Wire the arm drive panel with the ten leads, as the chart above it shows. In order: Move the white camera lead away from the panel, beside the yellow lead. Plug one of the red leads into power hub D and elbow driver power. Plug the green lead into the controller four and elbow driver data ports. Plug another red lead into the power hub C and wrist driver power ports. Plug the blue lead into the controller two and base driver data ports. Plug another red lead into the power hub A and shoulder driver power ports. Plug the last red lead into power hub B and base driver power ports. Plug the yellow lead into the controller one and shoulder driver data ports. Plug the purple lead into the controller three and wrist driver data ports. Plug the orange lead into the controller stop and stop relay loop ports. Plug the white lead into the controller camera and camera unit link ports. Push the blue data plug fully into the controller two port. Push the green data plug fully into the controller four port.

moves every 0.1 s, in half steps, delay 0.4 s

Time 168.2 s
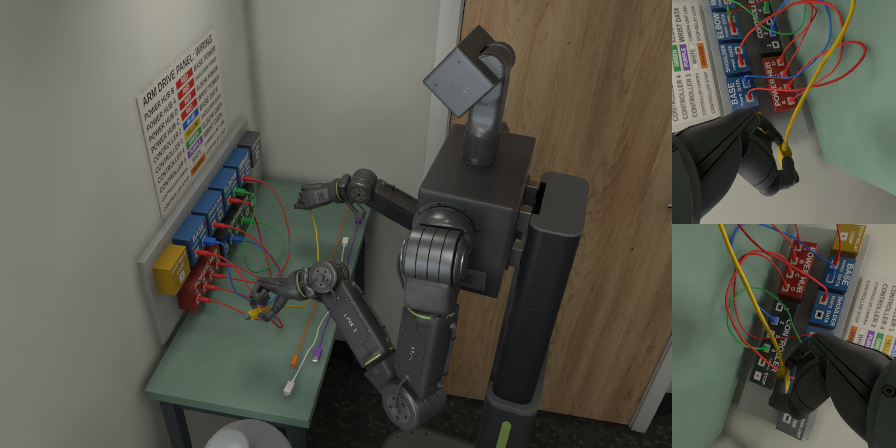C537 R478740594459553574412500452006t515525590i515551592m505538553r491536547l482535543e583740559 L457740487435561455557500418006t515475590i515449591m505462552r491464547l482465543e540740433

R479480490504466504500 L506506596500530503500
R476476487506458506500t501509496e503474582 L507508615500536503500t501492496
R472474486504456507500t501511495i502491495e500466591 L507510626500540503500t501490495i502508496e439496530
R470472484504454507500t501512494i502489494e497460596 L509510633499544504500t501489494i502510495e415488523
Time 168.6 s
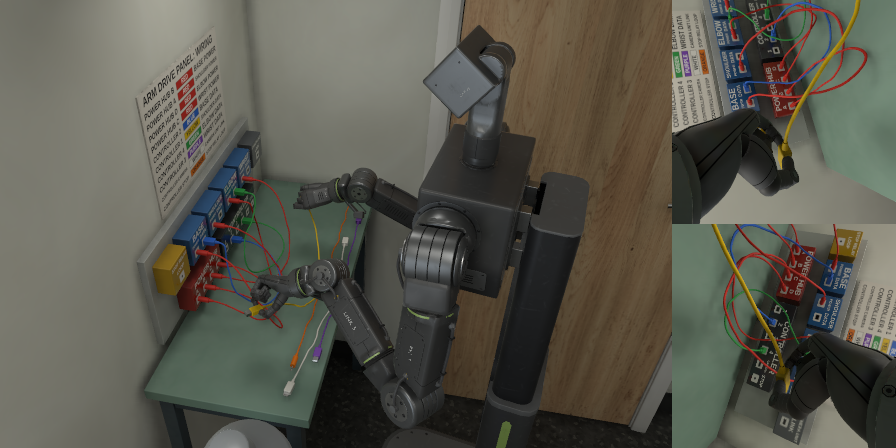C537 R477738594454552572415499447006t515525590i515551592m505538553r491536547l482535543e584739564 L457740492432561458553500415006t515475590i515449591m505462552r491464547l482465543e538741436

R470472484504452507500t501514493i502488493e495452599 L509512630499544504500t501487493i502511494e407482520
R472472483506452506500t502516492i503486492 L509512630500544503500t502486493i502513493e404476526
R472472483506452506500t502517491i503485491 L507512629500544503500t502484492i503514492e410472534
R470472482504452504500 L507514629500544503500e422472544
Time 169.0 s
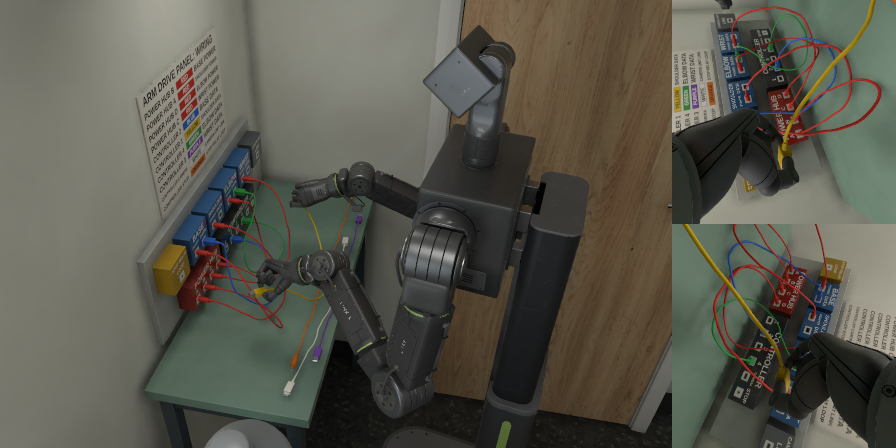C537 R472735591438549562429499430006t515526590i515551592m505538553r491536547l482535543e584735577 L458742511425559471536500407006t515475590i516449591m505462552r491464547l482465543e530740442

R466474477503454503500 L503516627501544501500t502483491i503516492
R455478469500454497500 L495522624501542499500
R438490452499460487500 L473534615500534494500
R421500432496464476500 L452548602500528489500
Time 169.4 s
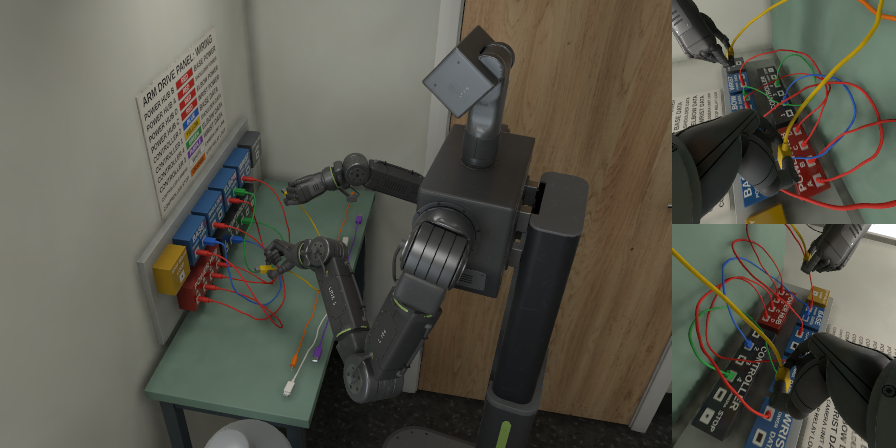C537 R467731588423545546449500414006t515526590i516551592m505538553r491536547l482535543e582727591 L459743532419557488514500401006t515474590i515449591m505462552r491464547l482465543e516737447

R408508417494468469500 L437558586499524482500
R402510411494470463500 L429560571497524475500
R407508421494476463500 L429552554496524470500
R416506437494482463500 L432544540494522469500
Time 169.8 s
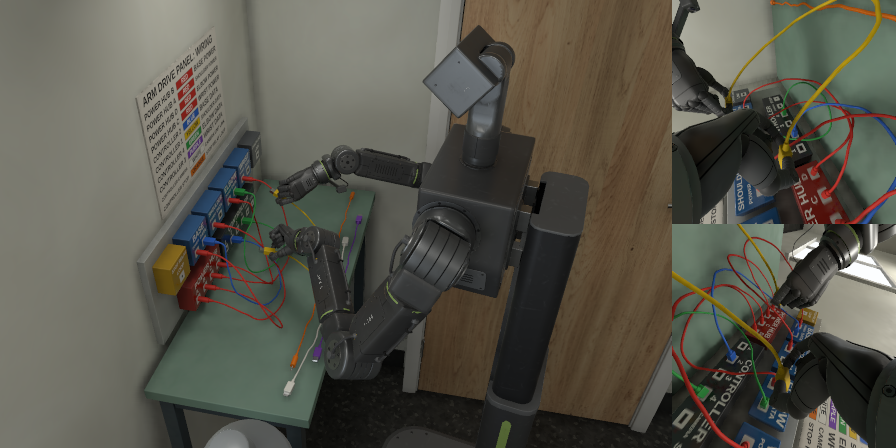C537 R460728584416545529467500405006t515526590i516551592m505538553r491536547l482535543e575721597 L458747550418557503495499400006t514474591i516450592m505462552r491464547l482465543e510733455

R433504453496490467500 L435530526497516475500t503482491i503517489
R449502469497494472500 L438522517497510483500
R465500482497498480500 L449512509500504492500
R477498489499500487500 L463506506
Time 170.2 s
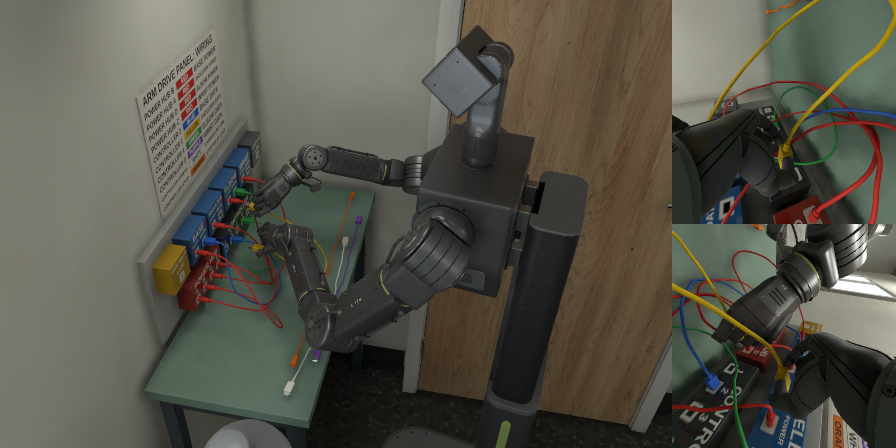C537 R444731570423563513484502401005t515526590i516551592m505538553r491536547l482535543e549716592 L447758565427567513480498402006t514474590i516450592m505462552r491464547l482465543e497722468

hold
R496498496500500497500t502512494i501489494 Lt501485493i503513492
Rt502507497i500493497 L497498497t501490496i502509496
L500498497
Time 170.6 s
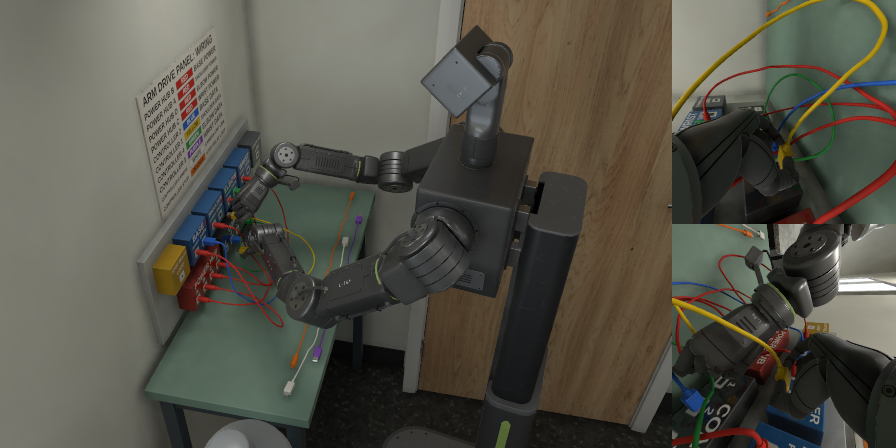C537 R436732566432573509488502401005t515526590i516551592m505538553r491536547l482535543e539711589 L438762568434574515475498403006t515475591i515450592m505462552r491464547l482465543e492715473

Li502509495
Rt501508496
hold
hold
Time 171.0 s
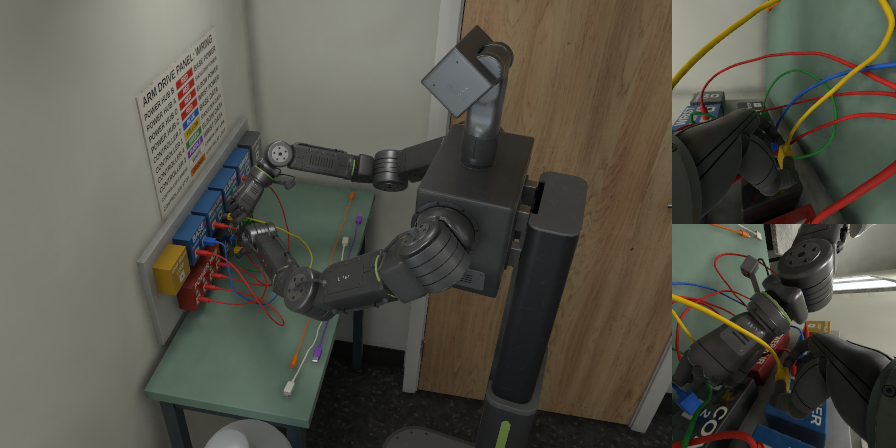C537 R434732565434575509488501401006t515526590i516551592m505538553r491536547l482535543e536710588 L436762568435574516475498403006t515475591i515450592m505462552r491464547l482465543e491713475

hold
L506498497
hold
hold
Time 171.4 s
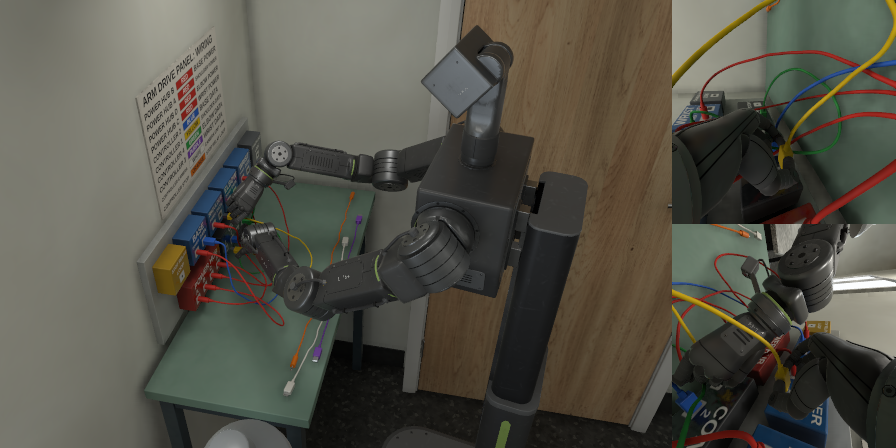C537 R434732565434575509488501401006t515526590i515551592m505538553r491536547l482535543e536710588 L435762568435574516475498403006t515475591i516450592m505462552r491464547l482465543e491713475

hold
hold
R500498497501502499500 L500498497501496499500
R499498499501506499500 L497498497501492499500
R497498497 L497498497501492499500
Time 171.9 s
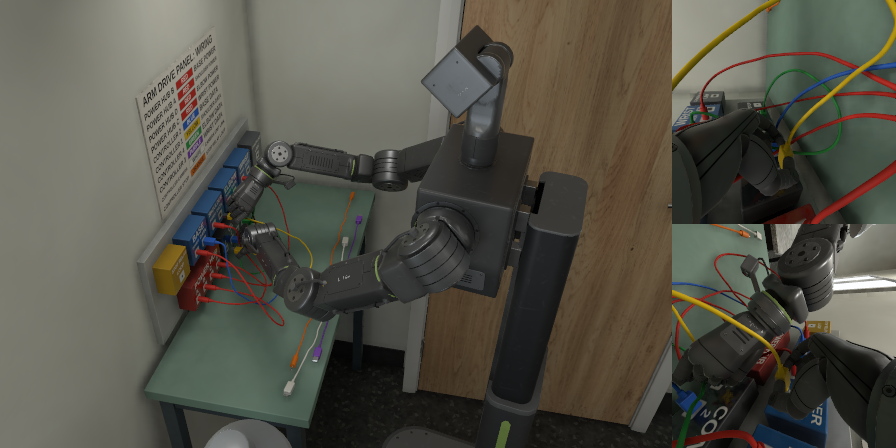C537 R434732565434575509488501401006t515526590i515551592m505538553r491536547l482535543e536710588 L436762568435574516475498403006t515475591i516450592m505462552r491464547l482465543e491713475

R497498497501506499500 L497498497501492499500
R496498499 L496498499e493488507
R493498499 L494498500e489482509
R492498500 L492498500e487478510
R489498500 L489498500e489478511
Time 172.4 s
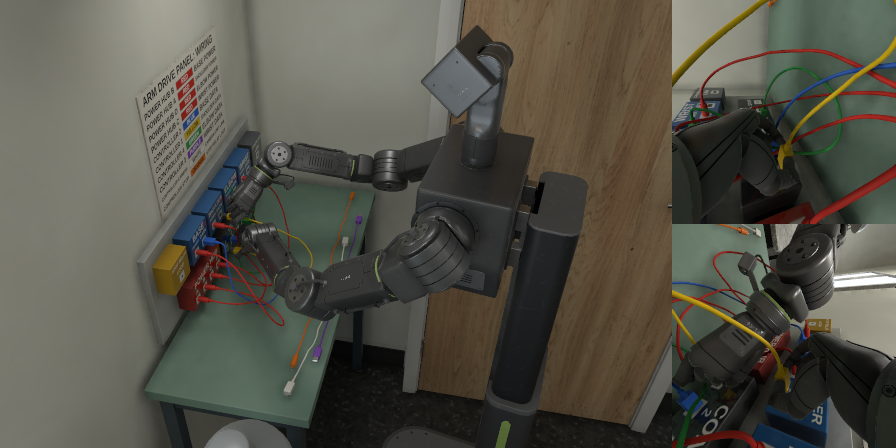C537 R434732565435575511486502401006t515526590i515551592m505538553r491536547l482535543e536710587 L435762568435575514479499402006t515475591i516450592m505462552r491464547l482465543e492714476

R489498500 L490498499e489480511
R490498499 L492496500e490480513
Le493486510
Rt499508496i501492495
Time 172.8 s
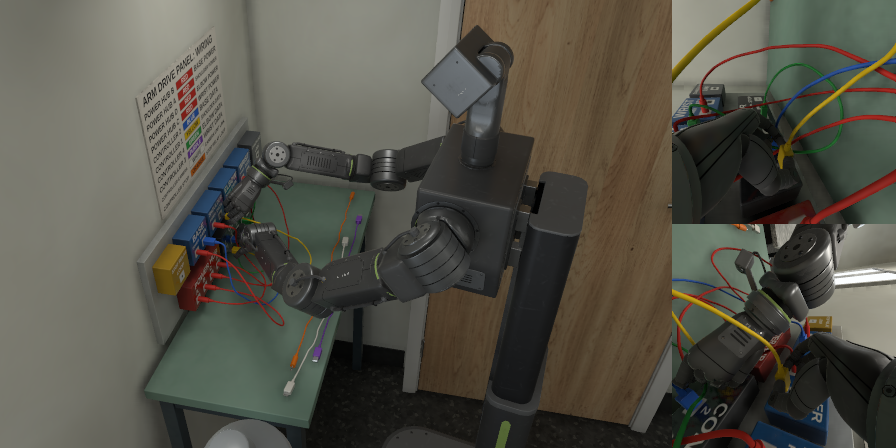C537 R432732566436576512485503401006t515526590i515551592m505538553r491536547l482535543e535709587 L434763568435575513480500402006t515475591i516450592m505462552r491464547l482465543e491712476

Rt499510496i501491495 L499498499t500489495i501509495
Rt499512495i502489494 Lt501487494i502511494
Rt500514493i503488493 Lt500486493i502513493
Rt500515492i503486492 Lt501484492i503514492
